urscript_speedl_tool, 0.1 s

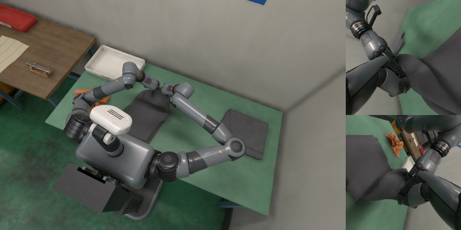R 48 967 612, 15 92 36, -93 0 37, 0, tips 16 36 125, 24 52 125, 6 52 127, -13 48 121. L -47 976 652, 14 92 36, -93 0 37, 5, tips 16 -33 124, 24 -55 125, 6 -55 125, -13 -48 121. Base. Camera 1162, 7 90 44, 100 -8 0

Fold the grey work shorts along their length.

speedl(in_tool([0.040, -0.001, -0.066, 0.01, -0.14, 0.00]), a=5) # right
rq_move(255) # right
set_thumb([0.000, 0.000, 0.000]) # right
set_index([0.000, 0.000, 0.000]) # right
set_middle([0.000, 0.000, 0.000]) # right
set_ring([0.000, 0.000, 0.000]) # right
speedl(in_tool([0.039, 0.002, -0.066, -0.03, -0.10, 0.01]), a=5) # left
rq_move(255) # left
set_thumb([0.000, 0.000, 0.000]) # left
set_index([0.000, 0.000, 0.000]) # left
set_middle([0.000, 0.000, 0.000]) # left
set_ring([0.000, 0.000, 0.000]) # left
set_base([0.000, 0.000, 0.00])
